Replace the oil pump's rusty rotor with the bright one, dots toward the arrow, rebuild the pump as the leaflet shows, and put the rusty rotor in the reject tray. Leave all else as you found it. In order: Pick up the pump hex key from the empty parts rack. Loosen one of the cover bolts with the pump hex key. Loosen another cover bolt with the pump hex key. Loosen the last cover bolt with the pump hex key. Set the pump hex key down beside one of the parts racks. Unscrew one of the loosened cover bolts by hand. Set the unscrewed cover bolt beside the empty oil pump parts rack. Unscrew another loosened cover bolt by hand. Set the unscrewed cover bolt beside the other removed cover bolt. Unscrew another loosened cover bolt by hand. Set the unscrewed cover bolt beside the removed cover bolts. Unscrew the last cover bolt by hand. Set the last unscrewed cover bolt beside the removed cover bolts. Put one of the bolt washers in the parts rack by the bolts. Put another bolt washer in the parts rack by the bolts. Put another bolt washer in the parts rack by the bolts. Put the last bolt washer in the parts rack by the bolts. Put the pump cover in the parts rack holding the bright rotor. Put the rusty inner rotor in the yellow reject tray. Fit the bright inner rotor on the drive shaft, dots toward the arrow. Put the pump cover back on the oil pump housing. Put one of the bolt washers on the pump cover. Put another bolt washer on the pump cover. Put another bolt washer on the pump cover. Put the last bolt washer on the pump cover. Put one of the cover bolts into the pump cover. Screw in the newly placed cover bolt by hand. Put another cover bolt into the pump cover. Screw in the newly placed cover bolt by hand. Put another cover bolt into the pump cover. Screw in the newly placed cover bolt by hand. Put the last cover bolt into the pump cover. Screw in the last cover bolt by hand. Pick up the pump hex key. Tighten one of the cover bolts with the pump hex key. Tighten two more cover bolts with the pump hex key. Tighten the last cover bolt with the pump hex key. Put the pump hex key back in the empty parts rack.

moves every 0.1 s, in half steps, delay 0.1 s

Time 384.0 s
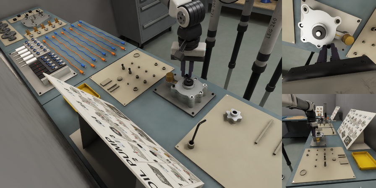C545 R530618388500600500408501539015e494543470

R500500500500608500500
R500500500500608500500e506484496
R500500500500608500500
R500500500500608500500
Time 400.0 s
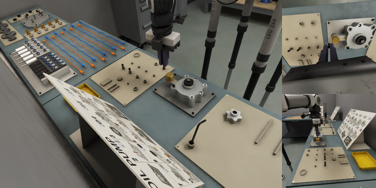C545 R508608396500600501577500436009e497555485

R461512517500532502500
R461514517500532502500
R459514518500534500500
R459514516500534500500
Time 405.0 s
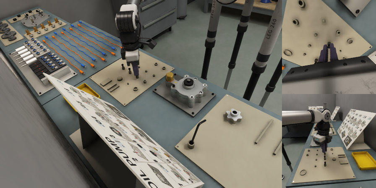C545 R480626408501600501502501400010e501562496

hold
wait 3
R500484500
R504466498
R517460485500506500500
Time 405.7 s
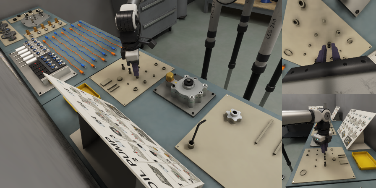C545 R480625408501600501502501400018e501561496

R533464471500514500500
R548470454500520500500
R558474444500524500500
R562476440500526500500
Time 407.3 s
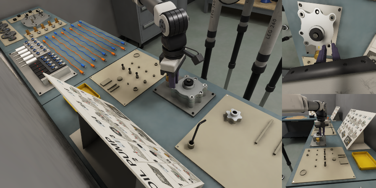C545 R516617375500600500452500412018e491552462

hold
hold
R500504500
R500508500
R500508502
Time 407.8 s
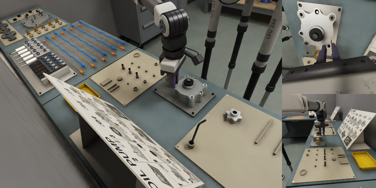C545 R516617375500600500452500412018e491552462

R500508502
hold
hold
hold
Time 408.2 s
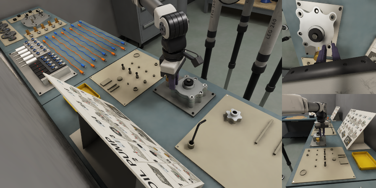C545 R516619375500600500452500412018e491553462

R500500500500500502493
hold
R500500500500500500500
R500500500500500500504
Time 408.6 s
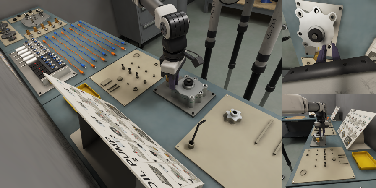C545 R516619375500600500452500412018e491553462

R500500500500500500504
R500500500500500500504
hold
R500500500500500500504
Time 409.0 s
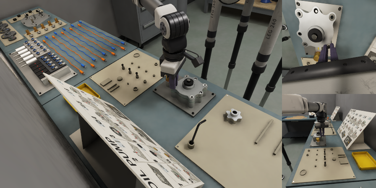C545 R516619375499600500452500412010e491553462

R500500500500488500500
R500500500500466500500
R500500502500438500500e498514502
R500500502500416500500
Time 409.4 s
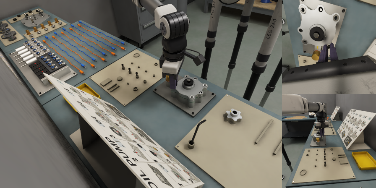C545 R516619375499600500468500405009e491553462

R500500502500404500500
R500500502502398500500
R500500502502398500500
R500500502502398500500e500514500
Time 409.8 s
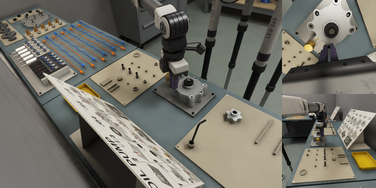C545 R516619375500600500540500408009e491555462

R500500502500398500500
R500500502500398500500
R500500502502408500500
R500500502502428500500
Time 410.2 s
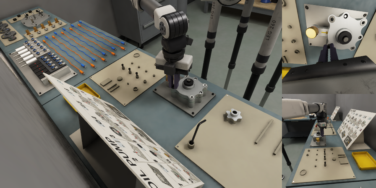C545 R516619375500600499592500461009e491558462

R500500504502454500500
R500500504500478500500
hold
hold
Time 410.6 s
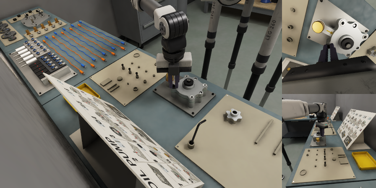C545 R516619375500600499599500490009e491559462

R500500500500500500500
hold
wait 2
R500500500500500500515
R500500500500500500506
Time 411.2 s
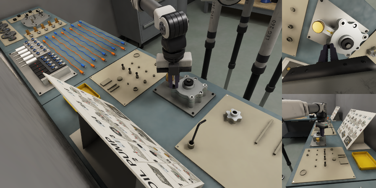C545 R516619375500600499599500490009e491559463

hold
hold
hold
hold
R500500500500502500500
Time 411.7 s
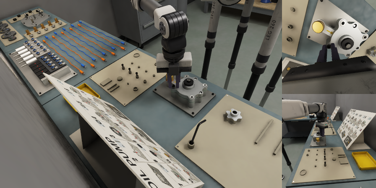C545 R516619375500600499599500490015e491559462

R500500502502522500500
R498500504502548500500
R498500502502574500500
R500500500500594500500
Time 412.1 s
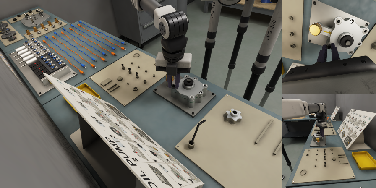C545 R516619376500600500594500466015e491558462

R500500500500604500500
R500500500500608500500
R500500500500608500500
R500500500500606500500
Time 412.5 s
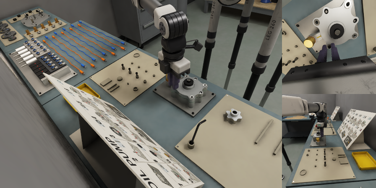C545 R516619375500600500542500409015e491556462

R500500500500608500500
R500500500500608500500e500494500
R500498500500608500500
R500498500500608500500
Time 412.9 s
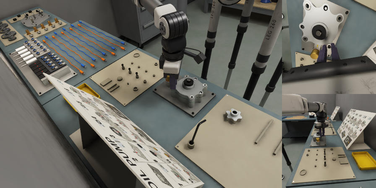C545 R516619375500600500463500407015e491553462

R500500500500608500500
R500500500500606500500
R500500500500606500500
R500498500500608500500
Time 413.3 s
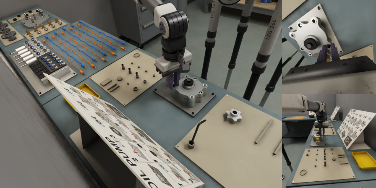C545 R516619375500600500407500462015e492550462

R500498500500608500500
R500500500500608500500
R500500500500608500500
R500500500500608500500
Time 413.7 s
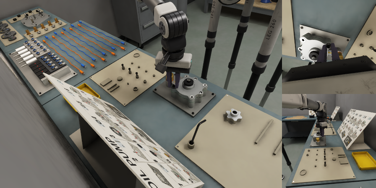C545 R516618375500600500409500542015e492546462

R500500500500608500500
R500500500502608500500
R500500500502606500500e506484496
R500498500500606500500
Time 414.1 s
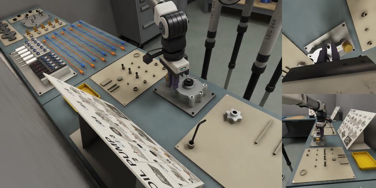C545 R516618376501600500468500595015e493541461

R500498500500608500500
R500498500500608500500
R500502500500592500500
R500502500500570500500
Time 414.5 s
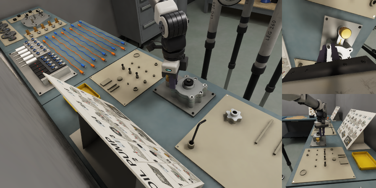C545 R516618376500600500545500589015e495536460

R500500500500540500500
R500500500500514500500
hold
R500500500500500500500
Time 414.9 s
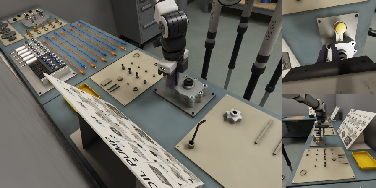C545 R516618376500600500566500575015e496534460

hold
R500500502500500500494
hold
R500500500
hold
R502500500502500500497
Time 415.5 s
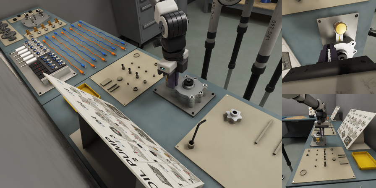C545 R516618376500600499566500575010e496534460

hold
R502500500500498500500
R502500500500480498500e494514504
R502500500500454498500
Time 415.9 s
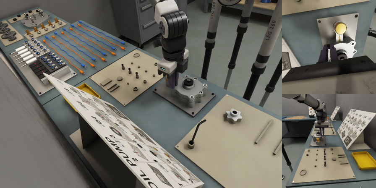C545 R516618376500600500566500575009e496533460

R502500500500426500500
R502500500500404500500
R502500502500394498500
R502500502500392498500
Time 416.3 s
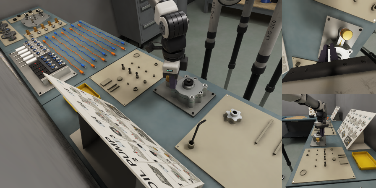C545 R516618375500600500521500598009e495538460

R502500502500392500500
R502500504500390500500
R502500504502390500500
R502500504502392500500
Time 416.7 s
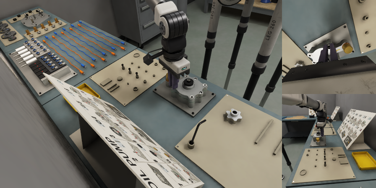C545 R516618375500600500444500583009e493542461

R502498504502392500500
R500498506502390500500e494526506
R500498506502390498500
R500498506502392500500
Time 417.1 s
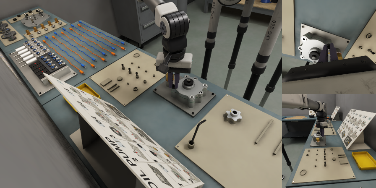C545 R516618375500600500401500516009e492547461

R498498506502392500500
R498498506502390500497
R498498506502390500500
R498498504500392500500
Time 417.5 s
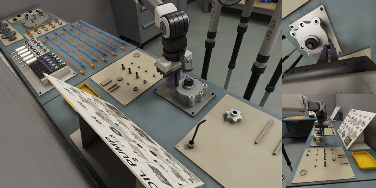C545 R516618375500600500421500439009e492551462

R496498504500392500500
R496498504502392502500
R496498504502392502500
R496500502500390502500
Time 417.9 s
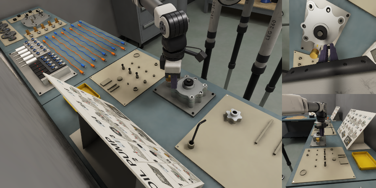C545 R517618375501600500489500401009e491554462

R496500502500390502500
R496498502500392502500
R496498500500392500500
R496498500500392500500
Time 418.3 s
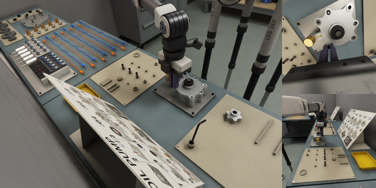C545 R517618375500600500565500424009e491556463

R496498500500408502500
R498498500500428502500e498512498
R498498498500456502500
hold
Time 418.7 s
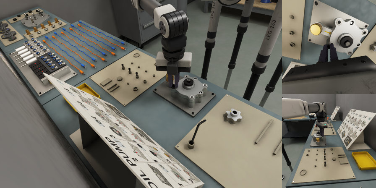C545 R516618376500600500598500482009e491559462

hold
hold
R500500500500500500500
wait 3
R500500500500500500506
hold
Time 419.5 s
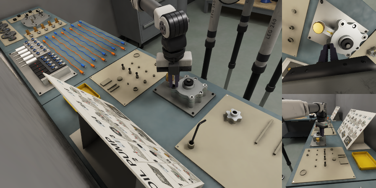C545 R516618376500600500599500489009e491559462

hold
hold
hold
R500500500500516500500
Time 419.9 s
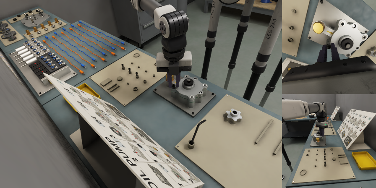C545 R516618376500600500599500489015e491559462

R500498500498540500500
R500498498500568500500
R500500498500590500500
R500502500500602500500
